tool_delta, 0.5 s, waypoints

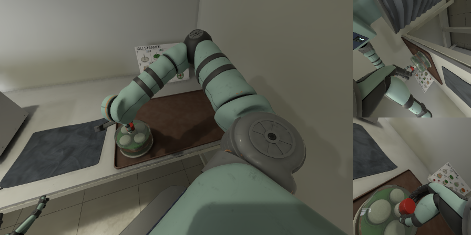R -203 403 325, 0 100 -1, -37 1 93, 42, tips 13 13 104, 18 68 105, 3 68 105. L -419 408 36, -34 21 91, -94 0 -35, 81, tips 13 10 103, 18 -89 104, 3 -90 105. Base. Head -44 47. Camera 1548, 0 73 68, 100 -1 0

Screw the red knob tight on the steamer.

R498500501500499391504t500497500i500501500m500501500 L500499500t500500500i500500500m500500500 B500500500
